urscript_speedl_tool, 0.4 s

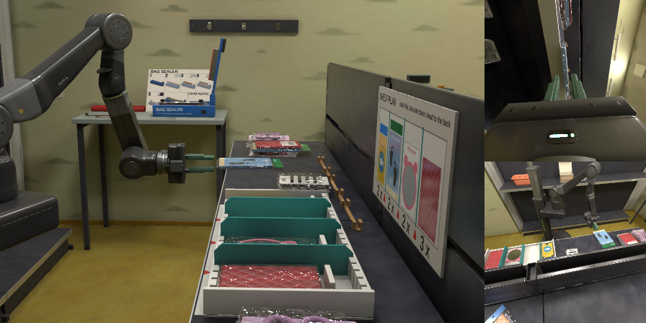R -93 342 1520, 100 1 4, 1 -100 -1, 23. Base. Camera 342, 0 22 98, 100 0 0

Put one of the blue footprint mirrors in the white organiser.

speedl(in_tool([0.000, 0.000, 0.018, -0.02, 0.00, -0.02]), a=5)
rq_move(202)
set_base([0.000, 0.000, 0.000])
